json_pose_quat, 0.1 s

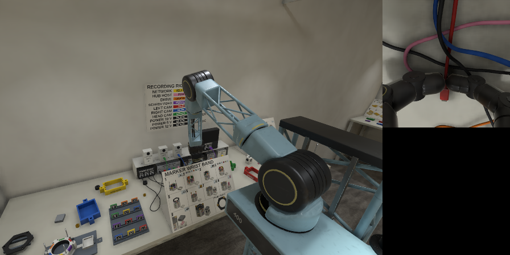R -55 -655 806, -16 -3 -99, -6 -100 4, 0, tips 0 -14 158, 30 125 157, 0 10 160, -30 125 156. Base. Camera 500 222 1636, -44 -81 -39, -88 46 5
{"arm": {"position": [-0.055, -0.655, 0.806], "rotation": [0.017, 0.996, -0.030, -0.077], "gripper": 0.000, "thumb": [0.000, -0.014, 0.158], "index": [0.030, 0.125, 0.157], "middle": [0.000, 0.010, 0.160], "ring": [-0.030, 0.125, 0.156]}, "base": [0.000, 0.000, 0.000]}

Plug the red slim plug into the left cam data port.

{"arm": {"position": [-0.055, -0.656, 0.805], "rotation": [0.017, 0.996, -0.029, -0.077], "thumb": [0.000, -0.011, 0.158], "middle": [0.000, 0.005, 0.160], "ring": [-0.030, 0.124, 0.157]}}
